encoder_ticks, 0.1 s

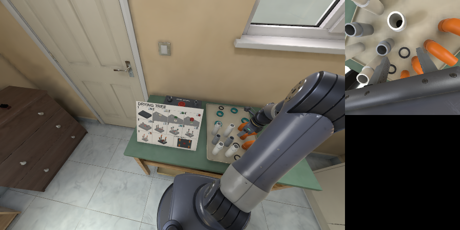R joints 31 38 92 12 49 -89, 459 -202 147, 10 12 -99, 76 -65 0, 58. Torso joints 508. Base. Head 10 51. Camera 16 166 769, 63 11 -77, 17 -99 0
2404,2486,3092,2184,2606,1037,58,508,0,0,2048,2158,2623

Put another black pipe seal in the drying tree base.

2435,2525,3125,2186,2537,989,58,508,0,0,2048,2157,2623
